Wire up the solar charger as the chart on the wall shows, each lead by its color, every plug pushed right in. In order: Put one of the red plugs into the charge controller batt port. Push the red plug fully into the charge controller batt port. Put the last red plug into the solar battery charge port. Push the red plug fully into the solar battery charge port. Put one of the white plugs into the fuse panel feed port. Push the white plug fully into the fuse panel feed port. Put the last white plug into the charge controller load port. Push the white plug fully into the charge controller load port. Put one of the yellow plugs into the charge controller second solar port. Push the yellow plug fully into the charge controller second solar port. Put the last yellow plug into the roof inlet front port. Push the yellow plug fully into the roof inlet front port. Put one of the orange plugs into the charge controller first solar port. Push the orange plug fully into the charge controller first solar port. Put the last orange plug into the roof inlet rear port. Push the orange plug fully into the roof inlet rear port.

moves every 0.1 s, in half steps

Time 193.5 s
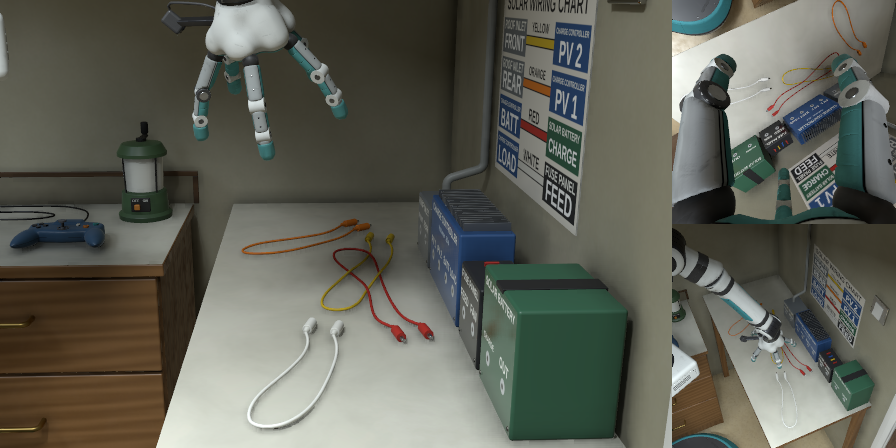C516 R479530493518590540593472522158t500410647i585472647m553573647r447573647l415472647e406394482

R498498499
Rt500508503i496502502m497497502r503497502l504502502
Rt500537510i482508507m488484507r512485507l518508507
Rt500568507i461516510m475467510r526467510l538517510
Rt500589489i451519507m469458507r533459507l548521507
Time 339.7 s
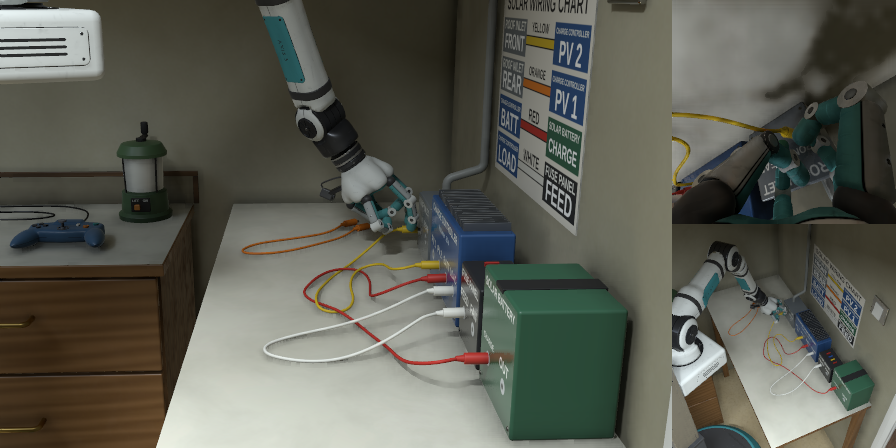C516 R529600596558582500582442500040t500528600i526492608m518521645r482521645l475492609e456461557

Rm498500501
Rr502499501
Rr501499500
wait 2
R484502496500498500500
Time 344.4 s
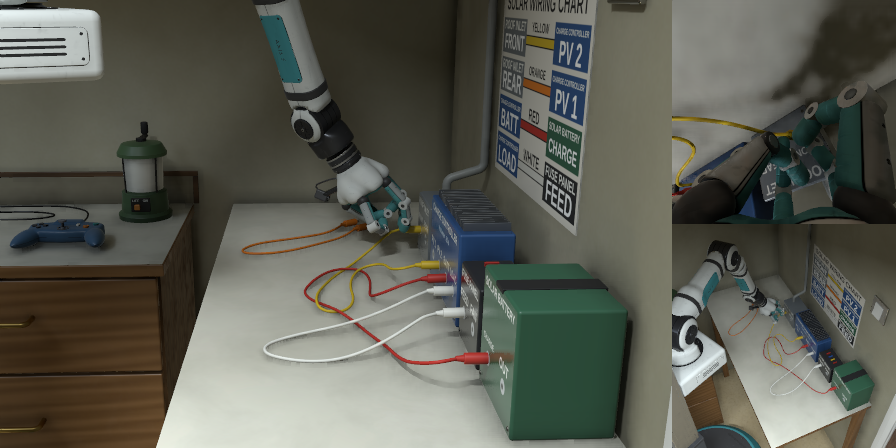C516 R527600596557582502582442503030t500528600i526492608m511517643r487516644l475492609e456460558

hold
Rm507503503r497502502
Rm506500503r499499500
hold
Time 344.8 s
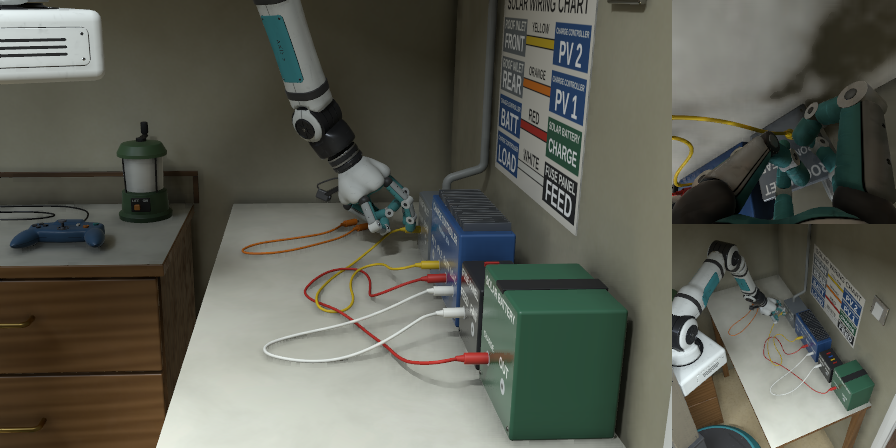C516 R528600596558582502582442503041t500528600i526492608m516523647r483523647l475492609e456460557

hold
R495490497
R491482498
R484472503500498500500
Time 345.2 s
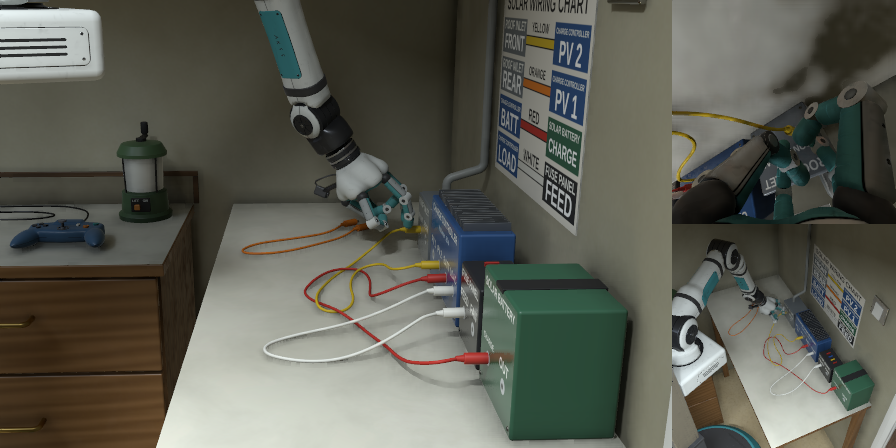C516 R526598596558582502582442503040t500528600i526492608m517523647r483523647l475492609e456458558

R478464509500494500500
R468462524500490500500
R462466539500484500500
R457478559500476500500
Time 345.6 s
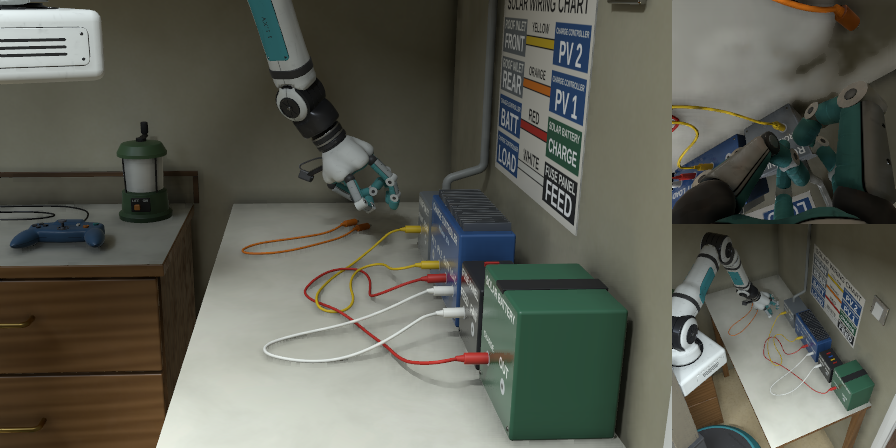C516 R519591603557582508581442511040t500528600i526492608m517523647r483523647l475492609e451451559

R462488574500470500500
R469500583500466500500
R480508585500466500500
R492514578501468502500
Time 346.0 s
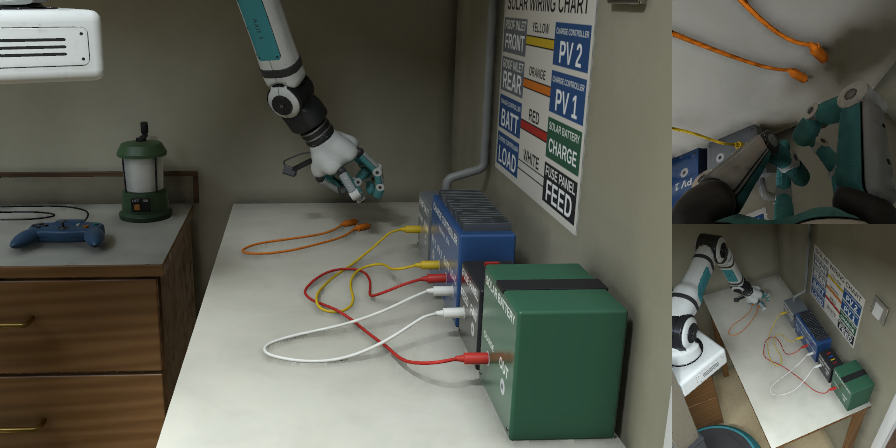C516 R513591622554582521576442531040t500528600i526492608m517523647r483523647l475492609e447454563

R499516567502472501500
R502512548502480499500
R500506529502486499500
R500500513
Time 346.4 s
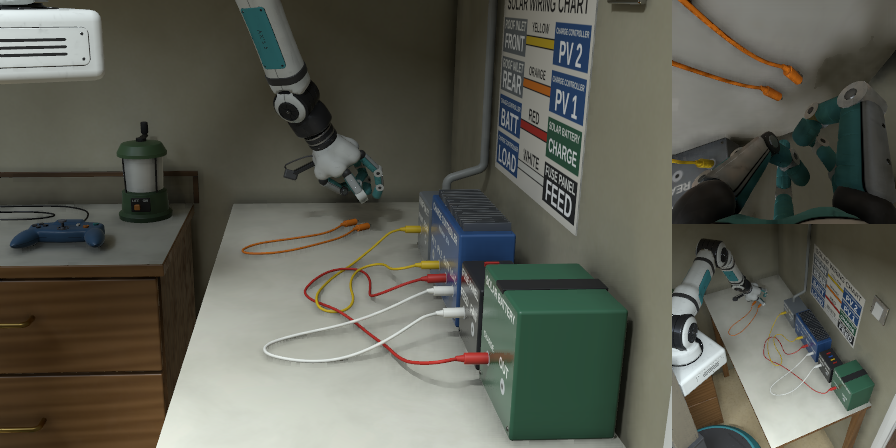C516 R513594632550582528571442540040t500528600i526492608m517523647r483523647l475492609e447460565

R501498502
R499498498500500500500
hold
hold
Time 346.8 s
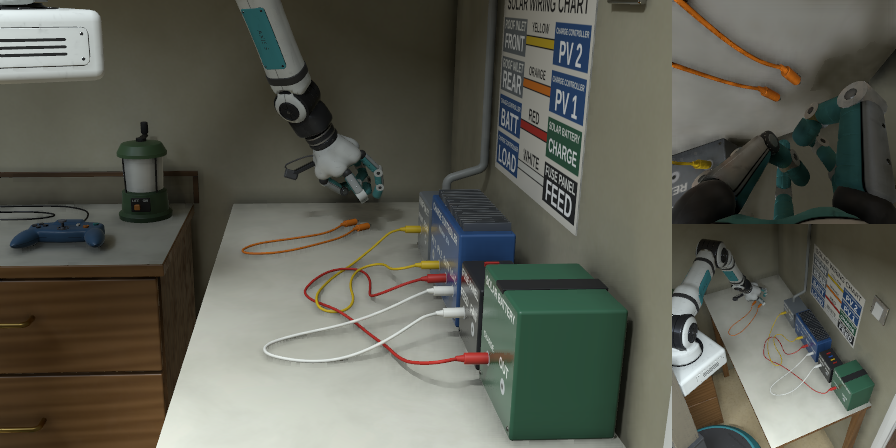C516 R514594632550582528571442540040t500528600i526492608m517523647r483523647l475492609e447461565

R494512493
R486526489500502500500
R477544486500504500500
R475550487502504499500
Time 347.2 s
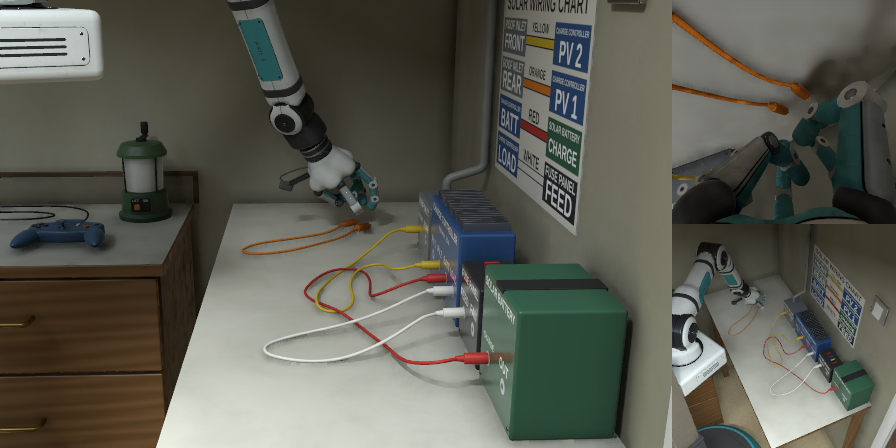C516 R510602631550582527572443539040t500528600i526492608m517523647r483523647l475492609e446464566

R479550485
R487540491500502500500
R492528494
R497516497
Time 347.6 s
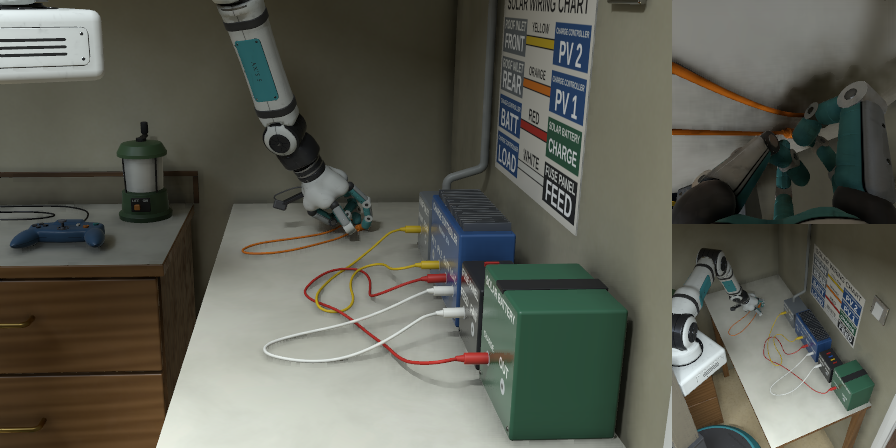C516 R508610629551582527572443538040t500528600i526492608m517523647r483523647l475492609e446472567

hold
R499500496
hold
hold
Rm494493500r506493500
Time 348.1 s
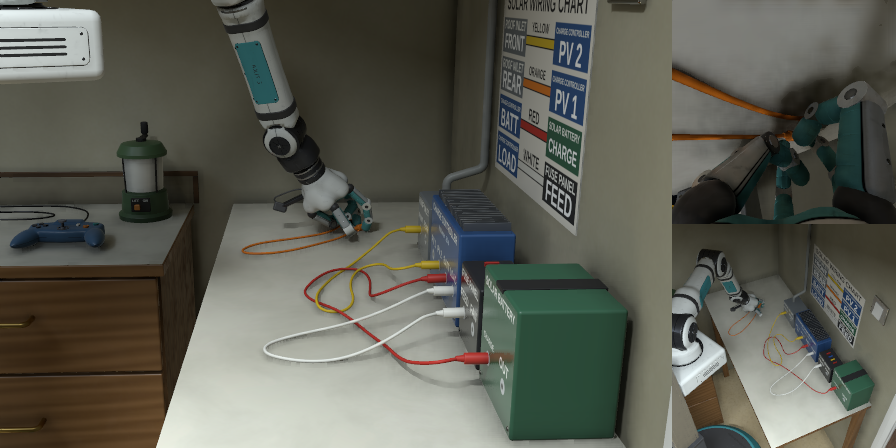C516 R508610629551582527572443538040t500528600i526492608m517523647r483523647l475492609e446473567

hold
Rm495493499r505493499
Rm496494499r505494498
Rm494493497r507493497
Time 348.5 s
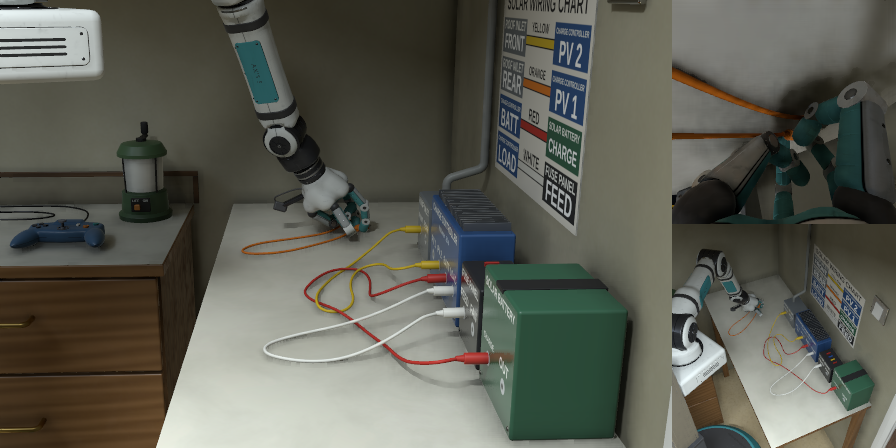C516 R508610629551582527572442538031t500528600i526492608m513516648r487516648l475492609e446472567

Rm492492496r509492496
Rm490492494r510492495
Rm488493494r511494494
Rm487495493r512496494
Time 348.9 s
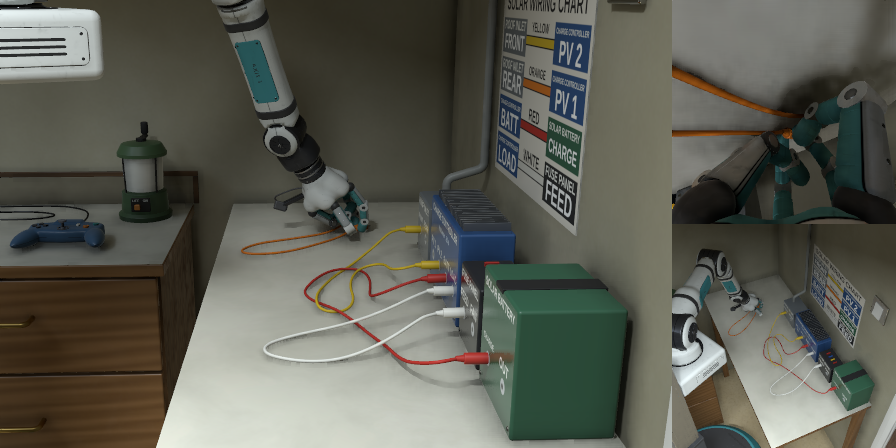C516 R508610630551582527572442538026t500528600i526492608m513513647r488513647l475492609e446472567

hold
hold
R496494495
R496486495
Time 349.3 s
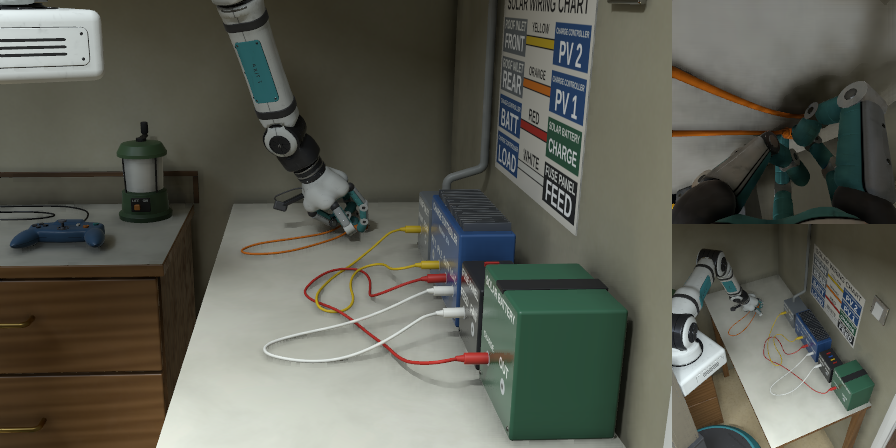C516 R508610629551582527572442538026t500528600i526492608m512512646r488512646l475492609e446472567

R500470492
R501454483500502500500
R505442469500506500500
R508440452500510500500
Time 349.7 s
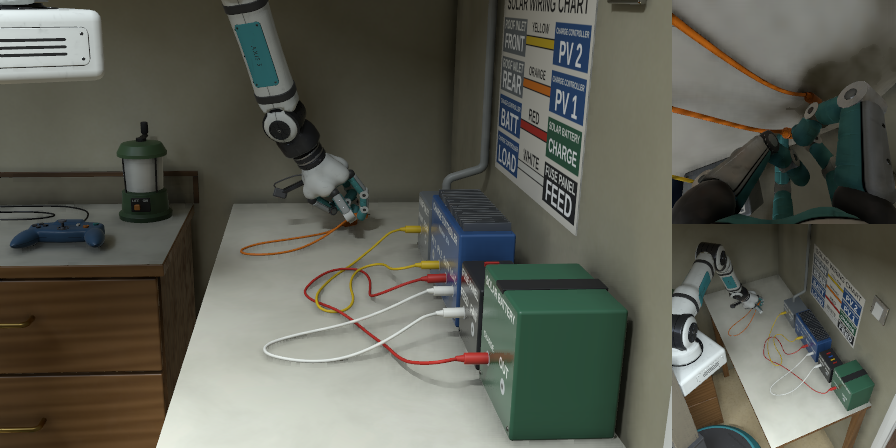C516 R509601626551582526573443537025t500528600i526492608m512512646r488512646l475492609e446463566

R510446430500512500500
R511452413500516500500
R512462400500520500500
R512470394500520500500
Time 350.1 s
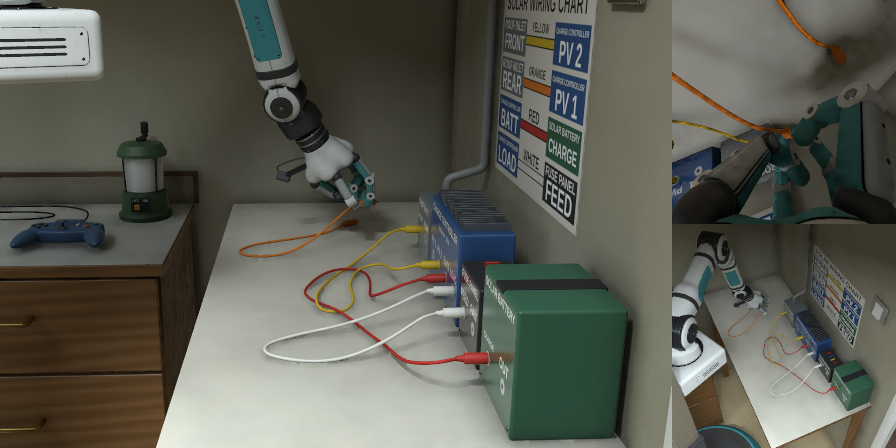C516 R511591609554582520577442528025t500528600i526492608m512512646r488512646l475492609e449449560

R513478390500520500500
R513484390500522500500
R513494390500522500500
R515500391500522500500
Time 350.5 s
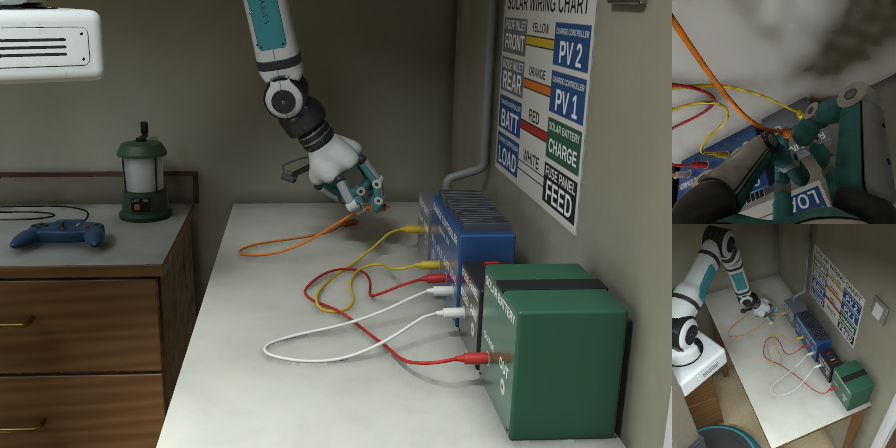C516 R514588586556582512580443516025t500528600i526492608m512512646r488511646l475492609e454441552

R520504394498520501500
R525504403498518499500
R530506420499514498500
R532506438500512500500
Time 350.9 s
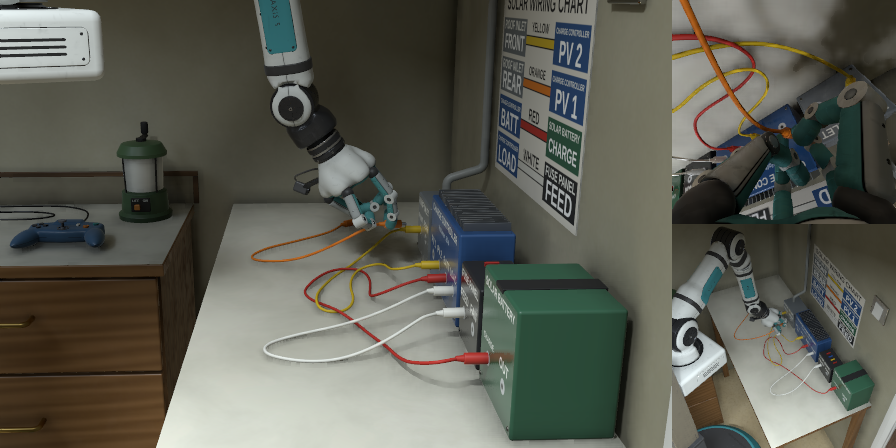C516 R520589565557582504582442506025t500528600i526492608m512512646r488511646l475492609e461441544

R525504459
R518500476500504500500
R509498489
hold
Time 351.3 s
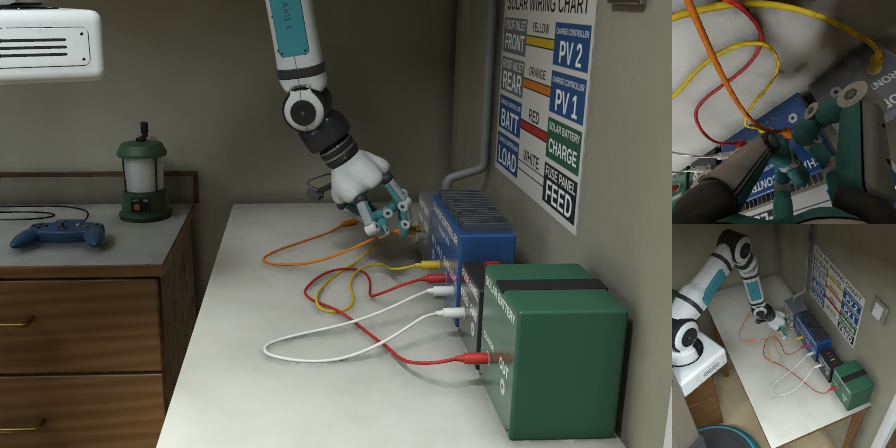C516 R524590560557582502582443503025t500528600i526492608m512512646r488511646l475492609e464441541

hold
R501514498500502500500
R504530499500506500500
R508540500500508500500
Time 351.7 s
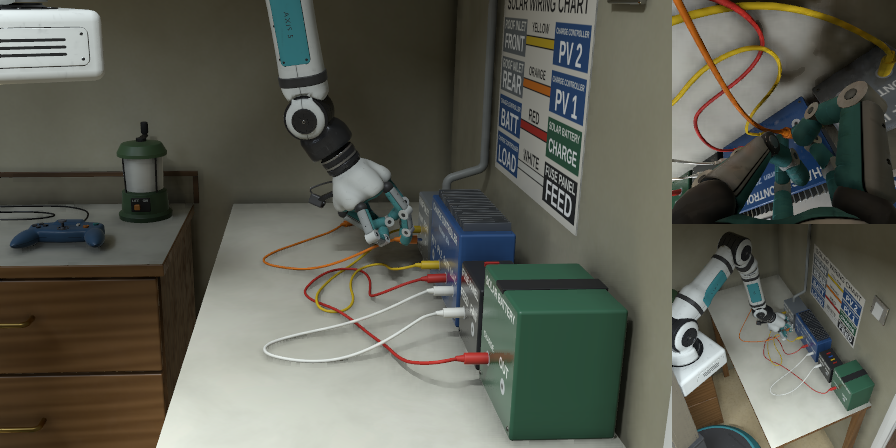C516 R525595560557582501582443501025t500528600i526492608m512512646r488511646l475492609e464445542

R515540500499508498500
R518528499
R520510498
R520498498
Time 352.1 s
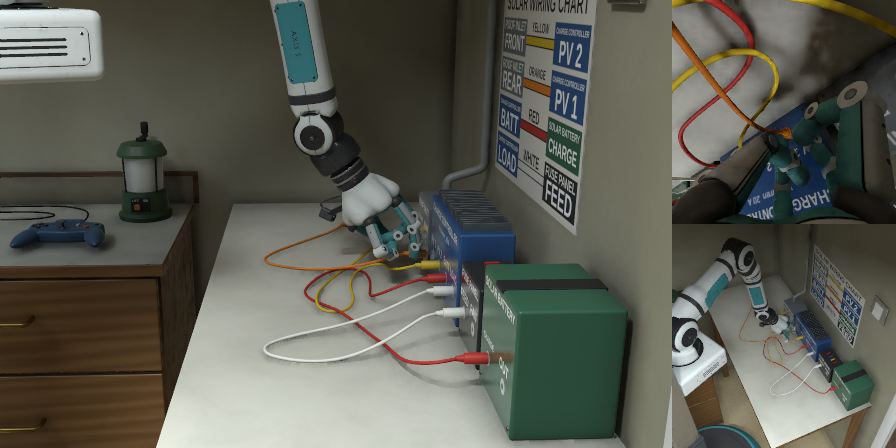C516 R529600560558582498582442498025t500528600i526492608m512512646r488511646l475492609e466452543

R518496497
R516496499
R515496500
R506498498
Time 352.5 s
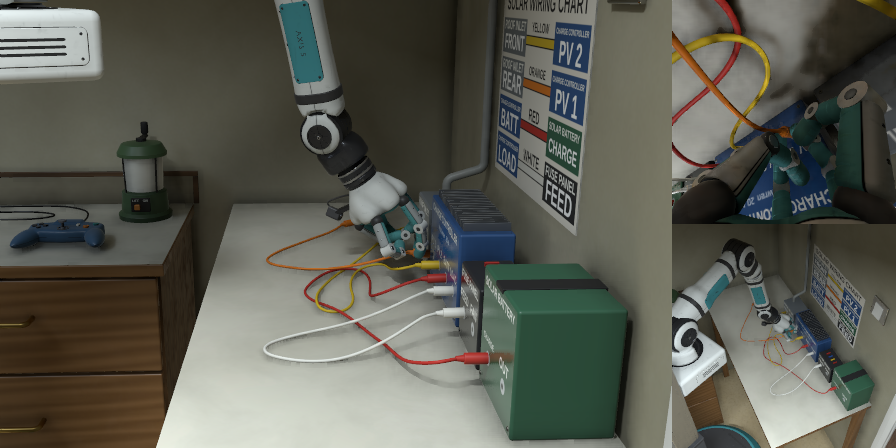C516 R532599560558582499582442498021t500528600i526492608m512508644r488507644l475492609e467452542

R499500498
R495500497
R491500498
hold
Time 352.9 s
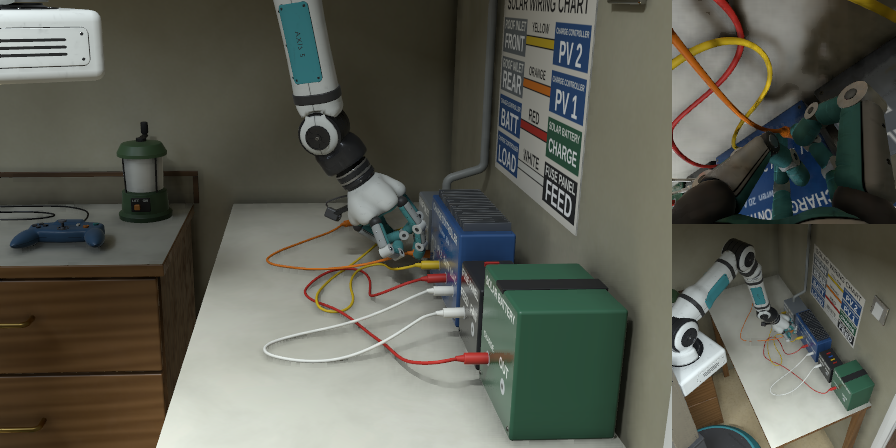C516 R531600560558582499582442498023t500528600i526492608m512510645r488509645l475492609e467452542

hold
R497498497
hold
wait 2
Rm505506500r495507500
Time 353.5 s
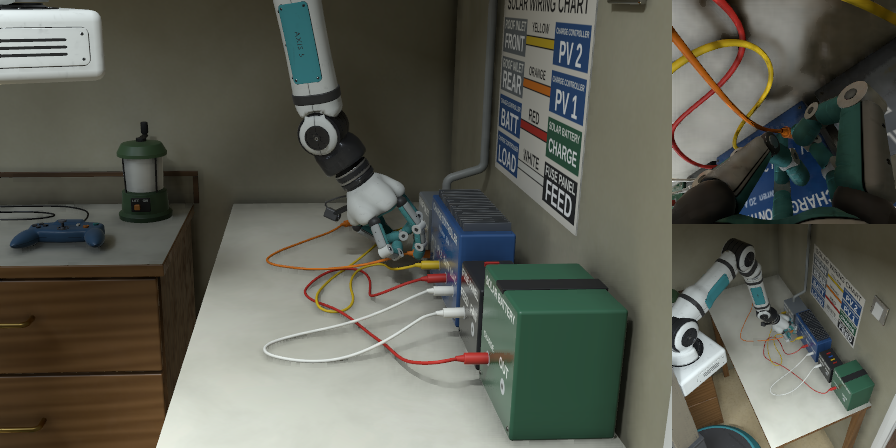C516 R531600560558582499582442498024t500528600i526492608m512511645r488510645l475492609e467452542

hold
Rm505507499
Rm504508500r496507499
Rm501506501r498506501
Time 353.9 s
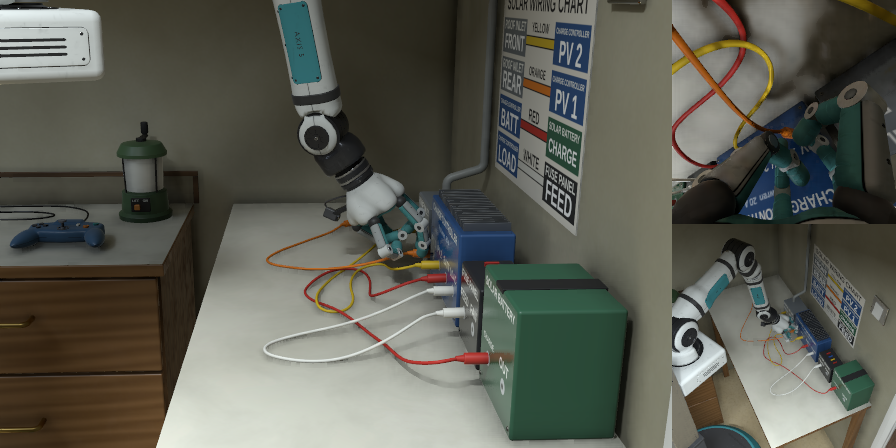C516 R531600560558582499582442498037t500528600i526492608m518520644r483518644l475492609e467452542

Rm499503502r500504502
Rr501502502
hold
Rr501500500
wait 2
